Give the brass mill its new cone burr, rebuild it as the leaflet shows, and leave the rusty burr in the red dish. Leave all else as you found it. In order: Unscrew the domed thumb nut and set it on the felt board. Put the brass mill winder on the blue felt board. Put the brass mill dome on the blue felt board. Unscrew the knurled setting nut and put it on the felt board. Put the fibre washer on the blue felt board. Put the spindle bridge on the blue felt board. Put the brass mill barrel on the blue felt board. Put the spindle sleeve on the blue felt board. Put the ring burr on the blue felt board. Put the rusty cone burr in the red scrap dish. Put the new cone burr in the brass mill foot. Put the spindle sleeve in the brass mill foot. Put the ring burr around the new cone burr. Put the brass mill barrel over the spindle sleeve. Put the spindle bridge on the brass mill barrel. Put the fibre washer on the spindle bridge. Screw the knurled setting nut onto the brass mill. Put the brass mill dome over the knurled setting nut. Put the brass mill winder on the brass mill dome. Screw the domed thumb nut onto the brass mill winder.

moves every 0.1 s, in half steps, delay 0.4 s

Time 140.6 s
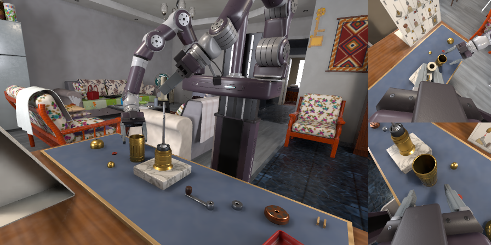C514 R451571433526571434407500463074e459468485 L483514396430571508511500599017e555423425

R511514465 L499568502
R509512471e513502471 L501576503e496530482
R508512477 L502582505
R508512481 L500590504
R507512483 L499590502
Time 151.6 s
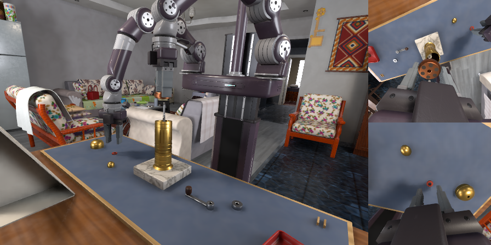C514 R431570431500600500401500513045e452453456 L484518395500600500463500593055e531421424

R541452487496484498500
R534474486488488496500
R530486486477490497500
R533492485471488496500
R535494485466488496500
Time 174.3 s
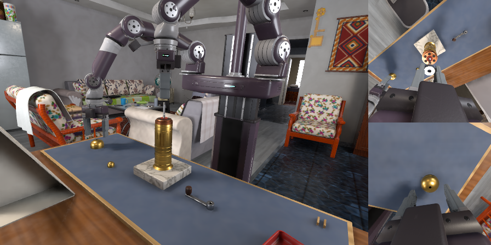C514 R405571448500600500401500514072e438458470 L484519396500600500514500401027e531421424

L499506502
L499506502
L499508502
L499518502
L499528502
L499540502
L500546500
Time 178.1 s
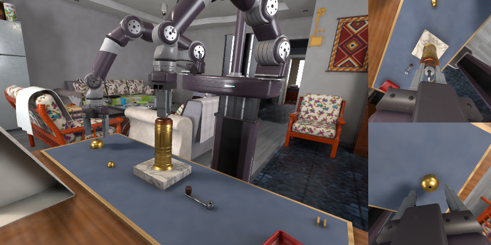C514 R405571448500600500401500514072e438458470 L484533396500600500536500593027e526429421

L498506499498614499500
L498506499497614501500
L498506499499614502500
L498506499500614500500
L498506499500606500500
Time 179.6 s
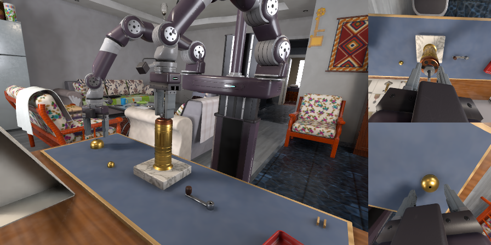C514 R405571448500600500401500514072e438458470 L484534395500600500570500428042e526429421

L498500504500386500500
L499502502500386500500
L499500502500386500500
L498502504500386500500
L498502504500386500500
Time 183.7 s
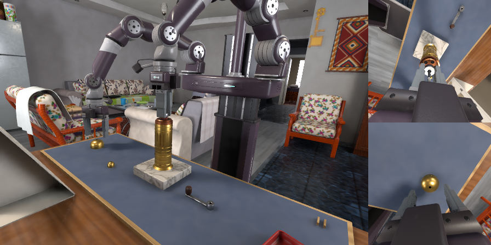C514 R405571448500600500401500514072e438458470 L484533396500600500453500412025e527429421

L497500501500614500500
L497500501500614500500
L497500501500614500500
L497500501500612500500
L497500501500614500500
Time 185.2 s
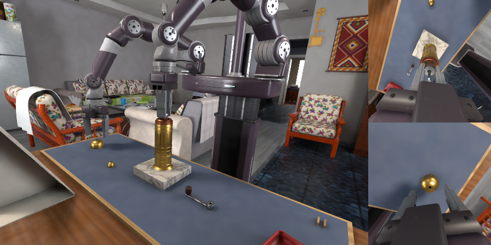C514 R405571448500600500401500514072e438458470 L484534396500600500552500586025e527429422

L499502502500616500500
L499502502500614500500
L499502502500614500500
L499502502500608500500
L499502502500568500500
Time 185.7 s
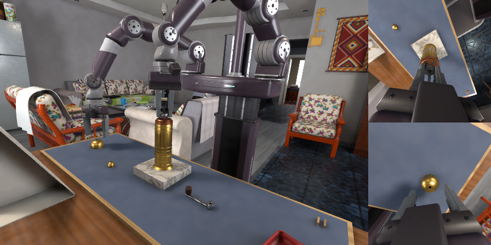C514 R405571448500600500401500514072e438458470 L484534396500600500600500500025e527429422

hold
L499502502500504500500
hold
hold
L497502501500498500515
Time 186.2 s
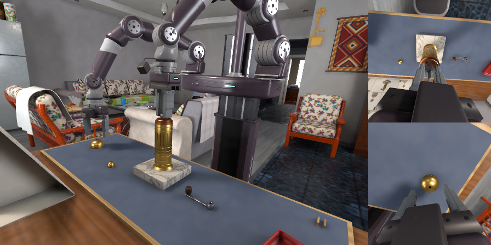C514 R405571448500600500401500514072e438458470 L484534396500600500569500427025e527429421

L497502501500488500500
L498500504500450500500
L500500504500410500500
L498502504500390500500
L498502504500386500500
L498502504501386498500
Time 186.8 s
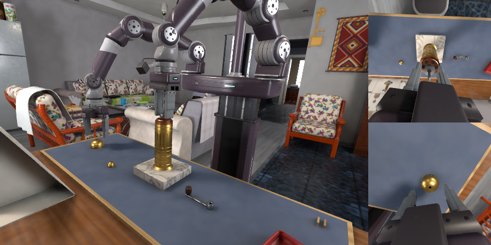C514 R405571448500600500401500514072e438458470 L484534395500600500573501432040e527429421

L501500503501388498500
L499500502498388499500
L499500502498386499500
L498502504500386500500
L498502504500386500500
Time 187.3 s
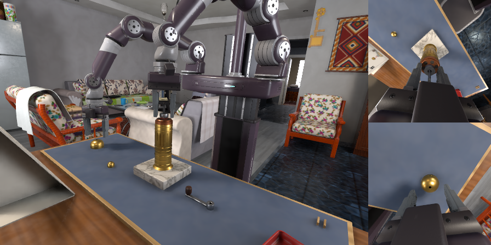C514 R405571448500600500401500514072e438458470 L484534396500600500597500523040e527429421

L499502502500388500500
L499500502500386500500
L499500502500386500500
L498500504500388500500
L498500504500388500500
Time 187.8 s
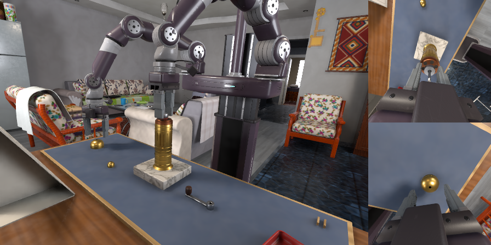C514 R405571448500600500401500514072e438458470 L484534396500600500530500595040e527429422

L498502504500386500500
L499502502500386500500
L499502502500388500500
L501502503500388500500
L500502504500386500500
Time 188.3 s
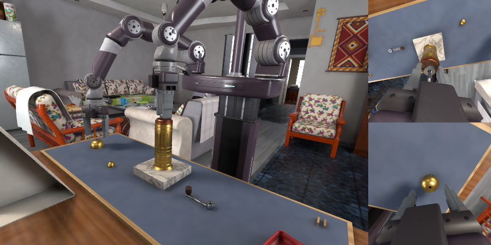C514 R405571448500600500401500514072e438458470 L484534395500600500434500576040e527429422

L498500504500386500500
L498500504500388500500
L499502502500388500500
L499502502500386500500
L499500502500386500500
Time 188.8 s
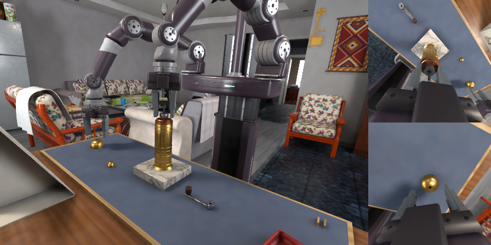C514 R405571448500600500401500514072e438458470 L484534395500600500400500494040e527430421

L498500504498386499500
L498502504498386499500
L499502502499394502500
L499502502499434502500
L499500502500474500500
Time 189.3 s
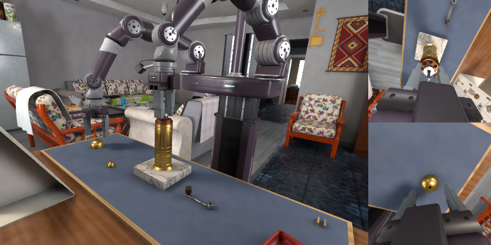C514 R405571448500600500401500514072e438458470 L484534395500600501453501412040e527430421

hold
L498500504498500499481
L498502504
L498502504500500500500
hold
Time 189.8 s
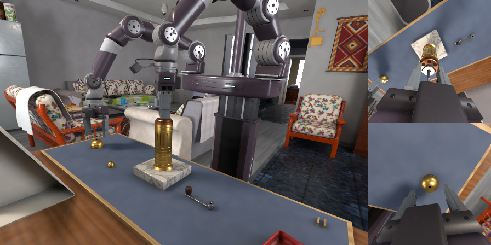C514 R405571448500600500401500514072e438458470 L484534395500600500523500403040e527430421

L500502500500508500500
L500502500500546500492
L500502500500588500500
L500502500500610500500
L500502500500616500500
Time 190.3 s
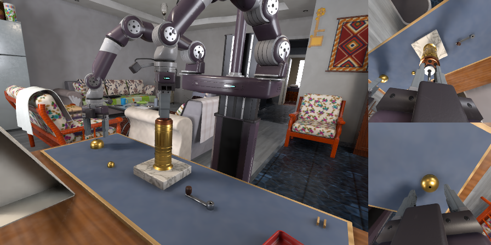C514 R405571448500600500401500514072e438458470 L484534396500600500522500403027e527430421

L500502500500614500500
L500500500500616500500
L499500502500616500500
L499502502500616500500
L499502502500616500500
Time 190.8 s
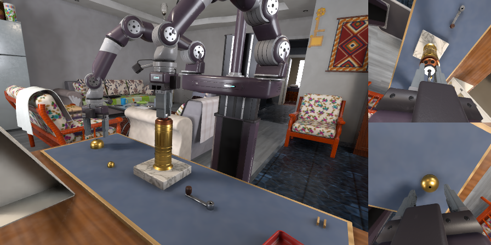C514 R405571448500600500401500514072e438458470 L484534396500600500453500412027e527430421

L497502501500616500500
L498502499500618500500
L498502499499616502500
L498502499499616502500
L498502499497614501500
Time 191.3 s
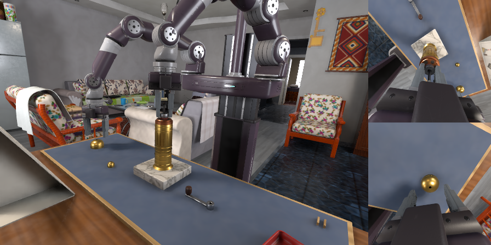C514 R405571448500600500401500514072e438458470 L484534396500600501400500494027e527430421

L497502501497616501500
L497502501500616500500
L497502501500616500500
L497502501499614502500
L497502501499614502500
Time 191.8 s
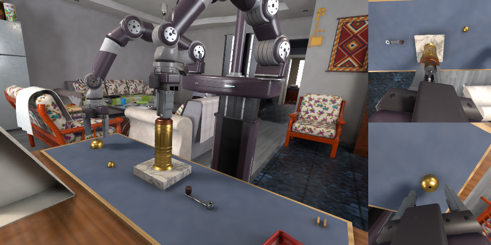C514 R405571448500600500401500514072e438458470 L484534396500600501444500583027e527430421

L497502501500616500500
L497502501498616499500
L496502503499614502500
L497502501499614502500
L497502501499614502500
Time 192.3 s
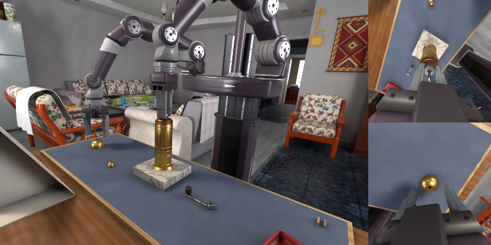C514 R405571448500600500401500514072e438458470 L484534396500600501551500586027e527430421

L499502502497614501500
L499502502499614502500
L499502502500616500500
L499502502500606500500
L499502502500568500500
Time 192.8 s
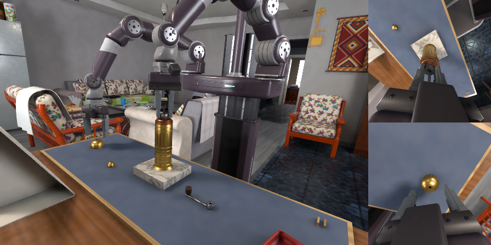C514 R405571448500600500401500514072e438458470 L484534395500600500600500500027e527430421

hold
L499502502500504500500
hold
L499502502499500502515
L499502502499498502514
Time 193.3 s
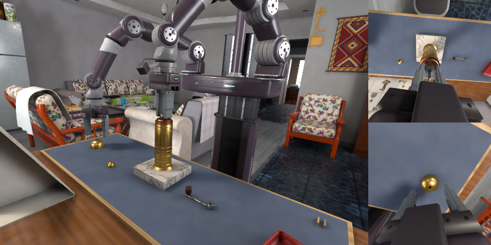C514 R405571448500600500401500514072e438458470 L484534396500600500569500427027e527430421

L498502504500488500500
L498500504500450500500
L498500504500410500500
L498502504500390500500
L498502504500386500500
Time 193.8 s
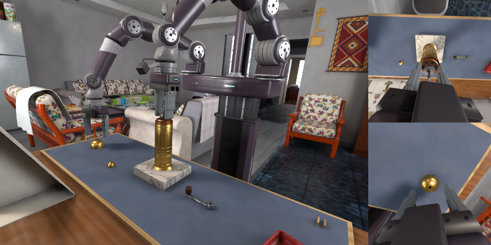C514 R405571448500600500401500514072e438458470 L484534395500600500569500428041e527430421

L499502502500386500500
L499500502500386500500
L499500502501386498500
L498502504501386498500
L498502504500386500500
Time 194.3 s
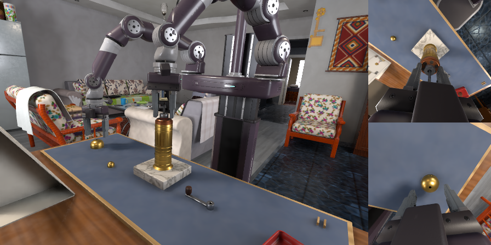C514 R405571448500600500401500514072e438458470 L484534395499600500600501503041e527430421

L498500504498386499500
L499500502500388500500
L499502502500388500500
Re509492491 L501502503500386500500e504490488
L500500504500386500500
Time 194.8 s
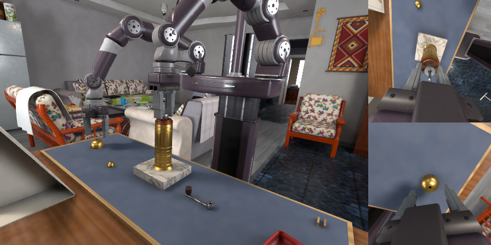C514 R405571448500600500401500514072e438458470 L484534395500600500540500592041e527430422

L498500504500386500500
L498502504500386500500
L498502504500386500500
L498502504500388500500
L498502504500388500500
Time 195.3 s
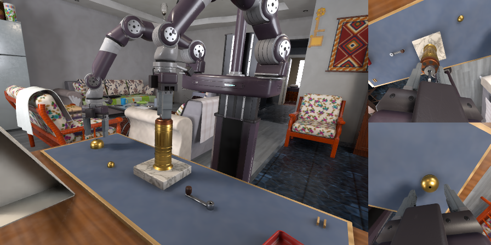C514 R405571448500600500401500514072e438458470 L484534395500600500443500582041e526429421

L499500502500386500500
L499500502500386500500
L498500504500386500500
L500502504500386500500
L501502503500388500500
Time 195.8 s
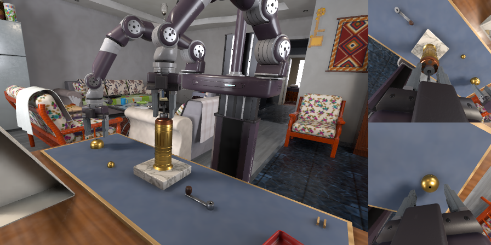C514 R405571448500600500401500514072e438458470 L484534396500600500400500504041e526429421

L499502502500388500500
L499500502498386499500
L499500502498386499500
L498500504499394502500
L498502504499432502500
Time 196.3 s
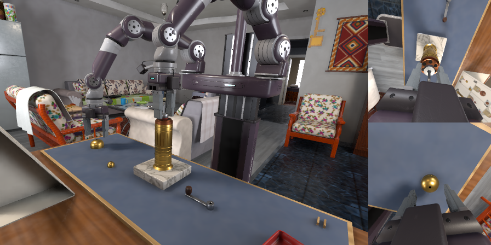C514 R405571448500600500401500514072e438458470 L484534395500600501453501412041e526429421

L499502502500474500500
hold
L499502502500500500481
hold
hold
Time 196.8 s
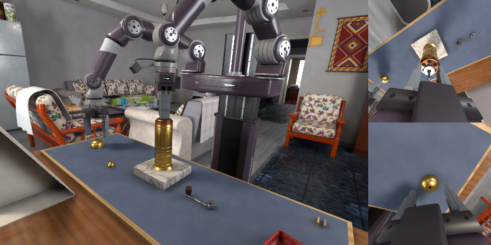C514 R405571448500600500401500514072e438458470 L484534395499600500522500403041e526429421

L499500502
L499500502498508499500
L499500502498546499492
L499500502500588500500
L499500502500610500500
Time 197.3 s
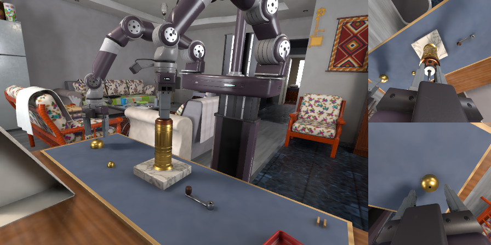C514 R405571448500600500401500514072e438458470 L484534396499600500523501403027e526429421

L499500502500616500500
L499500502500616500500
L497500501500614500500
L497500501500614500500
L497500501500614500500
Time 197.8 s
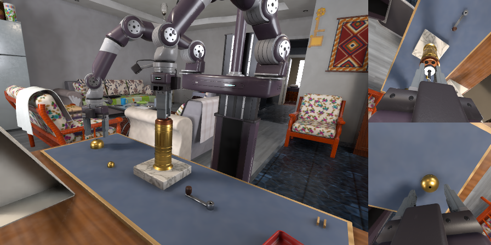C514 R405571448500600500401500514072e438458470 L484534396500600500453500412027e526429421

L497500501500616500500
L497500501500616500500
L497500501499616502500
L497500501499614502500
L497500501499614502500
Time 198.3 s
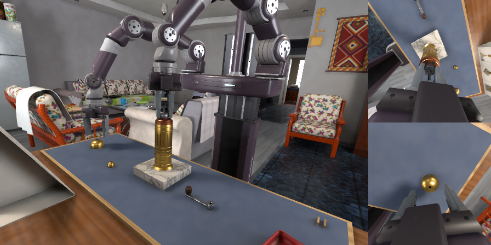C514 R405571448500600500401500514072e438458470 L484534396500600501400500495027e526429421

L497502501500614500500
L497502501500616500500
L497502501499616502500
L497502501499614502500
L497502501500614500500
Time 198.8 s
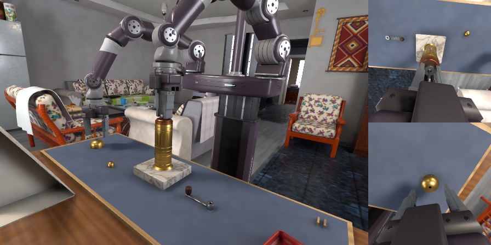C514 R405571448500600500401500514072e438458470 L484534396500600500435500576027e526429421

L497502501500616500500
L496502503500614500500
L496502503500614500500
L498502504500616500500
L498502504500614500500
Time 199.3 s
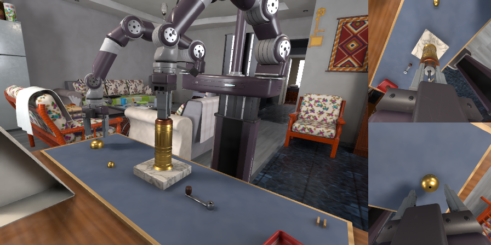C514 R405571448500600500401500514072e438458470 L484534396500600500542500591027e526430421

L497502501500614500500
L497502501500614500500
L498502504500614500500
L498502504499614502500
L499502502500606500500
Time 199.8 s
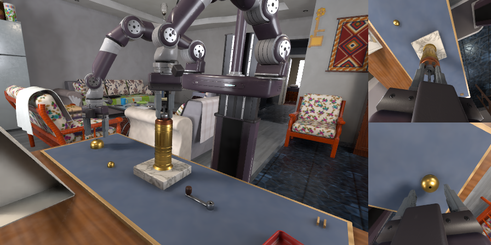C514 R405571448500600500401500514072e438458470 L484534395500600500599500511027e526430421

L499502502500570500500
L499502502500528500500
hold
hold
L499502502500496500515
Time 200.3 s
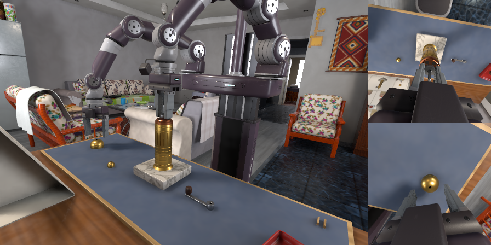C514 R405571448500600500401500514072e438458470 L484534396500600500572500431027e526430421

L498502504500486500514
L498502504500450500500
L498500504500412500500
L499500502500392500500
L499500502500386500500
L498502504498386499500
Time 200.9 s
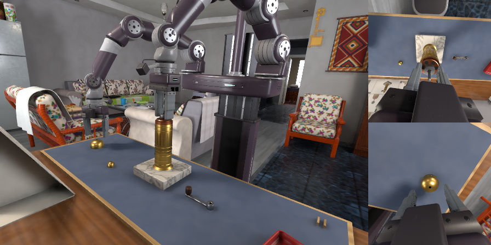C514 R405571448500600500401500514072e438458470 L484534395500600500571500430041e526430421

L498502504498386499500
L498502504500386500500
L499500502500386500500
L501500503500386500500
L500500504500386500500
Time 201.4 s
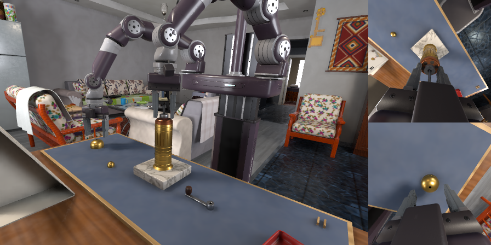C514 R405571448500600500401500514072e438458470 L484534396500600500597500523041e526430421

L500500504500388500500
L499502502500386500500
L499502502500386500500
L498500504501386498500
L498500504501386498500
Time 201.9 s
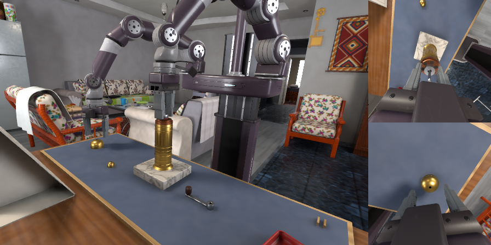C514 R405571448500600500401500514072e438458470 L484534396500600500531500595041e526429421

L498502504500386500500
L499502502500388500500
L499500502500386500500
L499502502500386500500
L498502504500388500500
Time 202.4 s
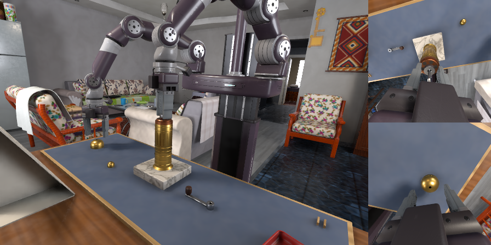C514 R405571448500600500401500514072e438458470 L484534396500600500443500582041e526429421

L498502504500386500500
L498500504498386499500
L498502504498388499500
L498502504499386502500
L499502502499386502500
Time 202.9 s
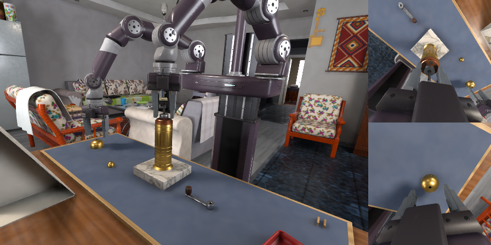C514 R405571448500600500401500514072e438458470 L484534396500600501401500484041e526430421

L500500500500386500500
L499500502500386500500
L498500504500394500500
L498502504500432500500
L498502504500474500500
